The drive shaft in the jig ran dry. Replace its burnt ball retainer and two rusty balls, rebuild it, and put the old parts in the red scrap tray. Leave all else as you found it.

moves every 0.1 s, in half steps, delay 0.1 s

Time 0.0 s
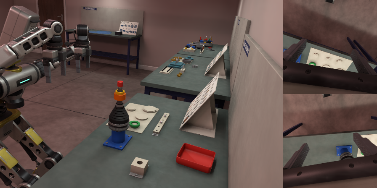C521 R412583494500600500520500598110e369561446 L424592567500600500520500598110e407570629

hold
R500496500 L500496500
R500488500e500488500 L500488500e500488500
R500476500e500476500 L500476500e500476500
R500466500e500466500 L500466500e500466500
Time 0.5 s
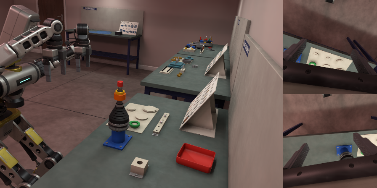C521 R412581494500600500520500598110e369560446 L424590567500600500520500598110e407569629

R500458500e500460502 L500458500e500460498
R500450500e501456504 L500450500e500456498
R500452500e500456502 L500452500e500456498
R500458500e500458500 L500458500e500458500
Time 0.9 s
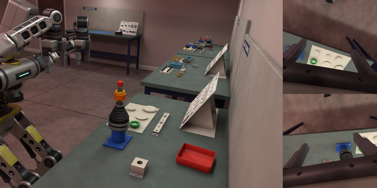C521 R412571494500600500520500598110e370552446 L424580567500600500520500598110e407560628

R500460500e500458500 L500460500e500458500
R500460500e500458500 L500458500e500458500
R500458500e500458500 L500458500e500458500
R500458500e500458500 L500458500e500458500
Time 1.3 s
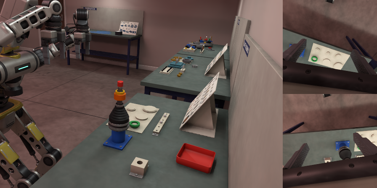C521 R412562494500600500520500598110e370543446 L424571567500600500520500598110e407551628

R500458500e500458500 L500458500e500458500
R500458500e500458500 L500458500e500458500
R500460500e500460500 L500460500e500460500
R500462500e500460500 L500462500e500460500
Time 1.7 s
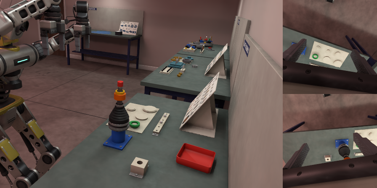C521 R412553494500600500520500598110e369533446 L424562567500600500520500598110e407542628

R500460500e500460500 L500460500e500460500
R500460500e500460500 L500460500e500460500
R500462500e500462500 L500462500e500462500
R500464500e500462500 L500464500e500462500
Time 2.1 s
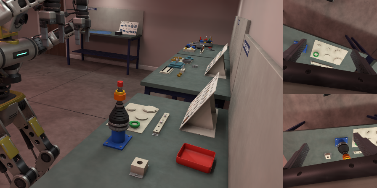C521 R412544494500600500520500598110e369525446 L424553567500600500520500598110e407533628

R500466500e500464498 L500466500e500464502
R500474500e501466494 L500474500e501466504
R500486500e501480496 L500486500e501480504
hold
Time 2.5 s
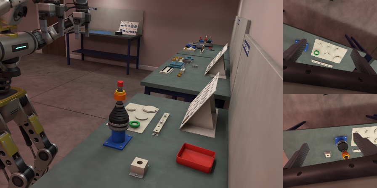C521 R412538494500600500520500598110e369517446 L424546567500600500520500598110e407525629

hold
hold
hold
hold
L500500500 B503500503
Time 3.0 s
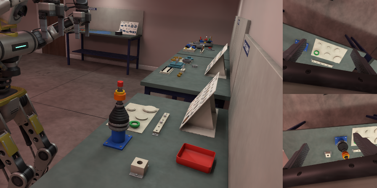C521 R412538494500600500520500598110e370516446 L424546567500600500520500598110e407525629

B511500513
B523501528
R506502501 B534501543
R507502503 B544502554
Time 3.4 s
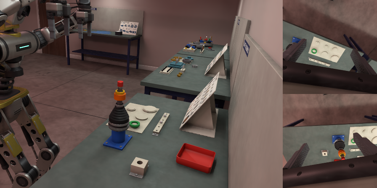C521 R421538498500600500515500599110e378516447 L429546571500600500515500599110e408525631

B551503563
L500500502 B556504569
R503500503 B558504572
B558503571
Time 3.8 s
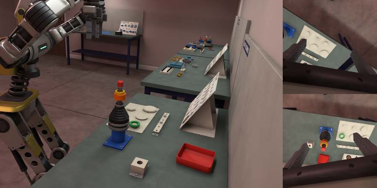C521 R451538515500600500495500600110e417516456 L445546589500600500495500600110e412525643

B555503567
B549503561
B541503552
R496498499 B531502539
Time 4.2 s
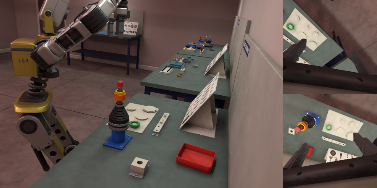C521 R479538538500600500476500597110e457516474 L457547609500600500476500597110e415525656

L498498498 B520501525
B509500511
R497498495 L499498496 B503499496
B503499482
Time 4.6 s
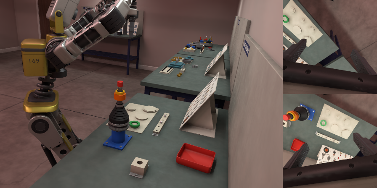C521 R486538547500600500470500595110e473516484 L460547616500600500469500595110e415525662

B507500470
B512500459
B515499448
L502500498 B517499439
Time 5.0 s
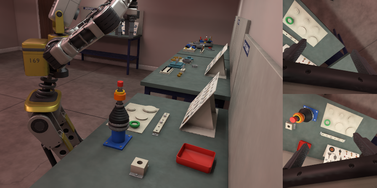C521 R488538537500600500479500598110e469516477 L470546609500600500479500598110e427525659

R501500496 B519499432
R500500498 B520499427
B520499425
B520499425
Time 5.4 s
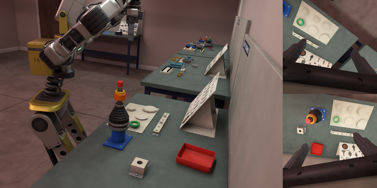C521 R492538517500600500500500600110e461516463 L489547591500600500500500600110e456524650

L500500498 B520498427
B519498432
B517499439
B514500447
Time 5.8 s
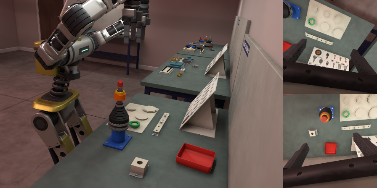C521 R491538496500600500522500598110e449516450 L504547569500600500522500598110e485524633

B511500457
L498500502 B508500469
R500500502 L498500502 B505500482
hold
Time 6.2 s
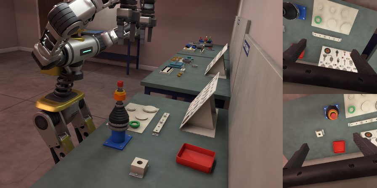C521 R488538485500600500533500594110e440516444 L510547556500600500533500594110e501524620

L499498504
hold
L500500500
hold
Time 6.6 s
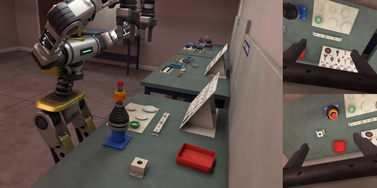C521 R488538485500600500534500594110e439516443 L510546556500600500533500594110e502525620

hold
hold
R497516505500510500460e491496496
R494534512500520500460e480490494
R491550516500528500460e474486494
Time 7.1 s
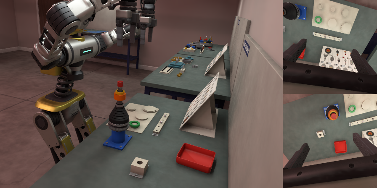C521 R488540486500600500538500592092e439516443 L510546556500600500534500594110e502525620

R489558517500534500473e478490493
R488562517500538500500e486500491
R488564519500538500500e494508491
R488564519502538500500e496508491
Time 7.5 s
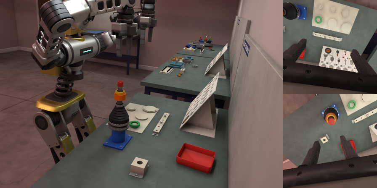C521 R485553490500600500561500579050e435514442 L510547556500600500533500594110e502525620

R489562517502536500500
R491560514500536500500
R492560512500536500500e509516494
R494554510500534500500
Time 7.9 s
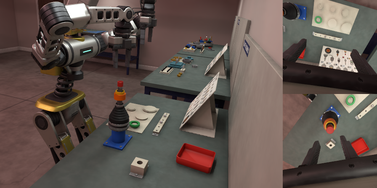C521 R483567493500600500580500559050e435516440 L510546556500600500534500594110e502525620

R495548507500530500500
R499542504500520500500
R498536502502510500500
R500520500
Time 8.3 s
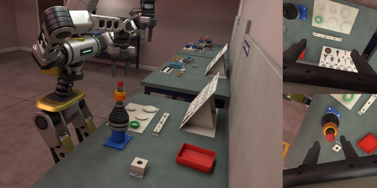C521 R482577495500600500590500543050e436519439 L510546556500600500533500594110e502525620

R500506498500500500500
hold
hold
R502514500
R502530500
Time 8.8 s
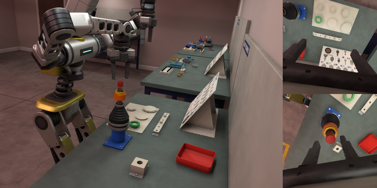C521 R482579495500600500590500543050e437520439 L510546556500600500533500594110e502525620

R502534500
R502530500
hold
R500504500
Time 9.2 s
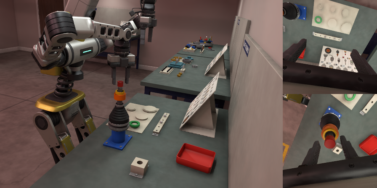C521 R483585494500600500590500543050e439522438 L510546556500600500533500594110e502525620

hold
R500500500500500500460
R500500500500500500460
R500500500500500500468
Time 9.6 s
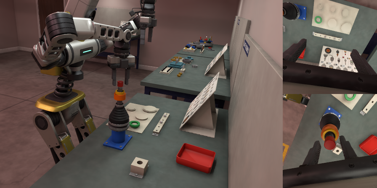C521 R483586494500600500590500543032e439522438 L510546556500600500533500594110e502525620

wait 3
R500496500
R500492500
R500490500
R500488500
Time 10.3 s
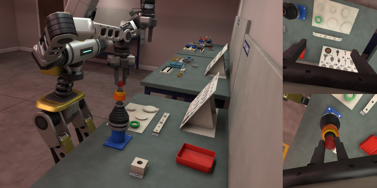C521 R483585494500600500590500543025e438522438 L510547556500600500533500594110e502525620

R502482500
R502474500e493486506
R500472500e491484506
R500476500
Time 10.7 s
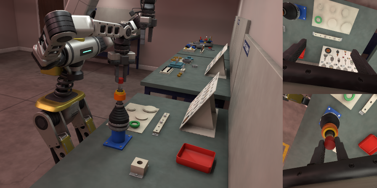C521 R483581494500600500590500543025e438521438 L510547556500600500533500594110e502525620

R500486500
hold
hold
R500500500
R500500498500502500500
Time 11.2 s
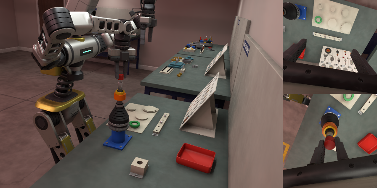C521 R483578494500600500590500543025e437519439 L510546556500600500533500594110e502525620

R498496484500510500500
R495492470500520500500
R493496459500528500500
R489504451500534500500
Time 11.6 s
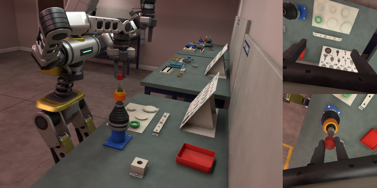C521 R482577490500600500594500533025e434520437 L510546556500600500534500594110e502525620

R491518451500536500500
R491530453500538500500 L497502497500498500460
R492542457498538500500e475516479 L488512476500492500460e494482491
R493552459498536500500e477518481 L478524450500484500465e489464478
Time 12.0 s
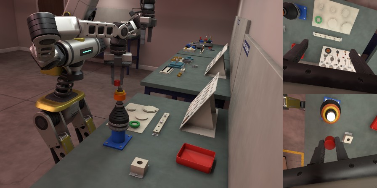C521 R480582480500600500600500506025e427523431 L510547555500600500532500595086e502525620

R493562461500536500500e481524480 L467534428500474500500e491462459
R493570463500536500500e483530479 L462542414500468500500e499472441
R494576464500536500500e488532482 L461546408500466500500e504482429
R495580468500538500500e492532483 L458546407498466500500e503486423
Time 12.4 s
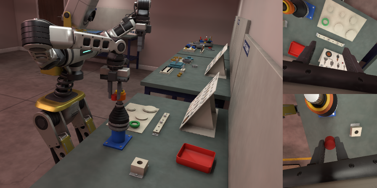C521 R478596471500600500598500478025e423528427 L502555539500600501513499599067e500518611

R495584470500538500500e496544482 L458548407498466500500e502490418
R496588472500536500500e497554480 L458548407498466500500e497492415
R496592472500536498500e498558482 L460550407498464500500e498504410
R497592476500536498500e501558485 L463550410498462500500
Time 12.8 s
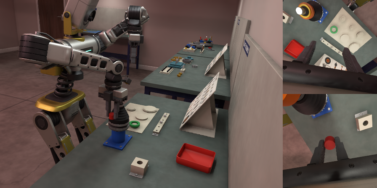C521 R477615465499600500588501452025e422538423 L493565519500600500487500599067e500515593

R495590479500538500500e502552489 L464550416498462500500
R496586481500538500500e500552492 L468550425498462500500
R496582481500536498500e503546495 L473550436498462500500
R496578482500536498500e506540499 L475550446500462500500
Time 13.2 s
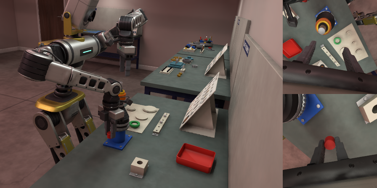C521 R476635460499600500570501429025e423550421 L486577502500600500459500591067e497517575

R497572488500536500500 L483546461500464500500
R498566490500536500500 L488542476498470500500
R498552492498536500500e502538500 L496536491498480498500e500502492
R499544496500532500500 L498532498500490498500e505508493
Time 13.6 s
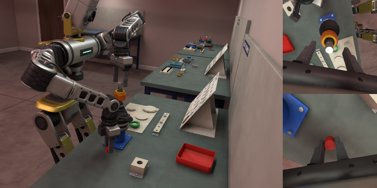C521 R476650457500600500548500412025e425557421 L482586494500600500438500578067e495520565

R500540498500522498500 L498518500e505508497
R500536500500512498500 L500506500e502504502
R500524500500506500500 Le500498502
R500514500500502500514
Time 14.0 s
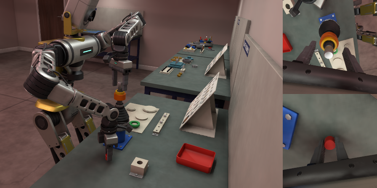C521 R476658457500600500535500406025e426564421 L482590494500600500436500576067e495521564

R500506500500500500511
hold
hold
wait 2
R500488500 L502512500
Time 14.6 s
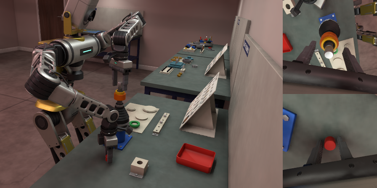C521 R476659457500600500534500406036e427564422 L482590494500600500436500577067e495521564

R500474500 L504522501
R500472500 L502526502500500502500
R500476500 L502522502
R500486502 L502512500
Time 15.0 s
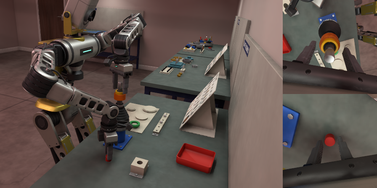C521 R475655457500600500535500406036e425563421 L483594494500600500436500577067e496523563

R500494502
L500500500
L500500500500500500460
L500500500500500500460
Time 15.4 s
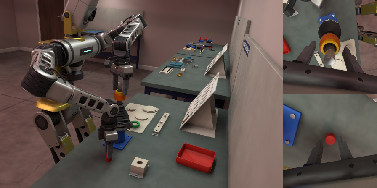C521 R476653457500600500535500406036e425562421 L483595494500600500436500577067e496523563

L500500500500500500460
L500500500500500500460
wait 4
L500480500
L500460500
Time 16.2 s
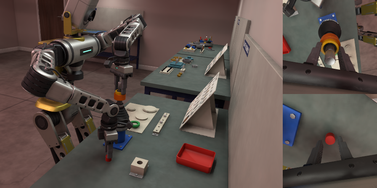C521 R476653457500600500535500406036e425562421 L483595494500600500436500577041e496523563

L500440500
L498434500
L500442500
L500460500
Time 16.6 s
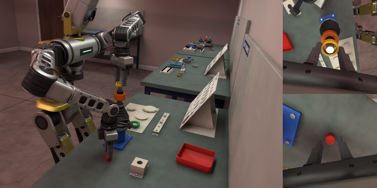C521 R476653457500600500535500406036e425562421 L483583494500600500436500577041e495519565

L500480500
hold
L500500500
hold
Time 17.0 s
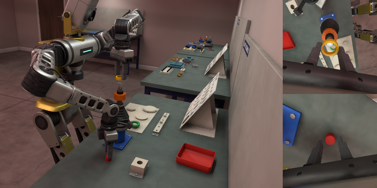C521 R476653457500600500535500406036e425562421 L483578494500600500436500577041e494518566

R500496500500500500540 L501498504500498500500
R500472502500498500540 L498494525500494500500
R499444506500496500539 L495492550500490500500e505478548
R498418511500494500500 L494508571498484500500e509476566
R497402515500492500500 L492532582500480500500
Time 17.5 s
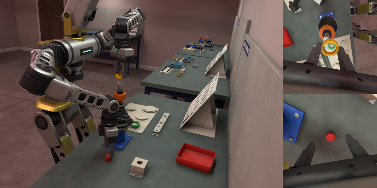C521 R476647458500600500536500407080e423560420 L482577500500600500433500574041e495515571

R498394519500492500500 L492556580502482500500
R497394523500492502500e492458502 L494572571500484500500
R497396530500490502500e499456504 L493582561500484502500
R496398538500490500500e506460507 L494586555500486502500
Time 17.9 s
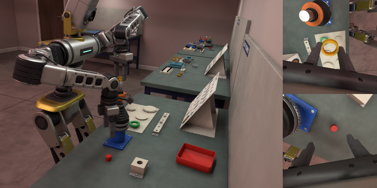C521 R475625462500600500541500409080e419551420 L481588517500600500423501564041e498514584

R500402545500490500500e520456514 L493590551500486500500
R504406554500488502500 L492592547500486500500
R510412563500488502500 L493594543500488500500
R514418569500488502500 L494594538500488500500
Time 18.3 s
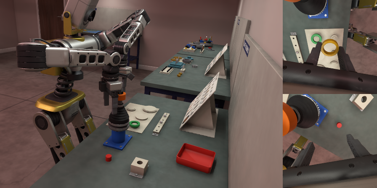C521 R475603471500600500549500413080e422542422 L479608528500600500417500555041e502519588

R519432576500486500500 L496596536500486500500
R527452580500484500500 L495598534500486500500e513536468
R528482569500484500500 L495596532500486498500e515546468
R524506550500484500500 L497594530500484498500e527578486
